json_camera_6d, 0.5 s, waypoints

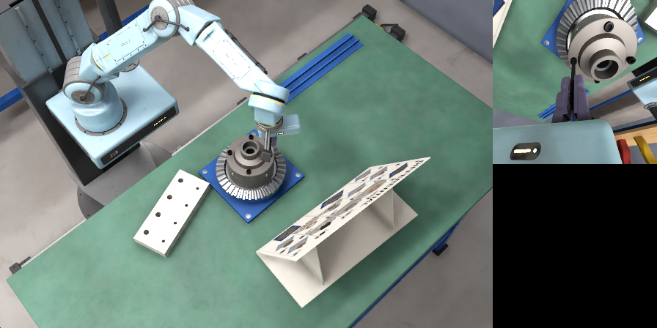R 59 -58 1480, 4 49 87, -99 13 -3, 5. Base. Camera 1453, -4 -49 -87
{"arm": {"position": [0.059, -0.058, 1.480], "rotation": [0.126, 0.860, -0.494, -0.991, 0.128, -0.030], "gripper": 0.005}, "base": [0.000, 0.000, 0.000]}

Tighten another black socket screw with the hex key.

{"arm": {"position": [0.063, -0.056, 1.479], "rotation": [0.894, 0.374, -0.249, -0.447, 0.786, -0.426], "gripper": 0.000}, "base": [0.000, 0.000, 0.000]}
